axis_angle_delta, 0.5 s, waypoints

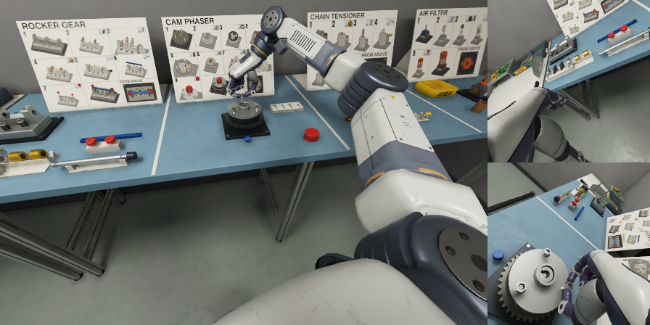R 642 -342 80, 0 0 -100, 31 95 0, 4, tips 18 32 107, 19 59 108, 6 44 64, -10 42 57, -22 41 52. L 400 400 164, 0 0 -100, -100 0 0, 96, tips 15 12 123, 21 -106 124, 4 -106 125, -13 -107 122, -28 -104 102. Base. Head -31 46. Camera 119 -41 383, 60 -35 -72, -51 -86 0

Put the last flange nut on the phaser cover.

right position: 0.2 0.0 -0.9; rotation: 0.86 -0.51 0.00 1.5; gripper: 0.0; thumb: 0.0 0.2 -0.2; index: 0.0 -0.4 -0.2; middle: 0.0 0.0 0.1; ring: 0.0 0.0 0.0; little: 0.0 0.0 0.1
left position: 0.0 0.0 0.0
base: 0.0 0.0 0.0
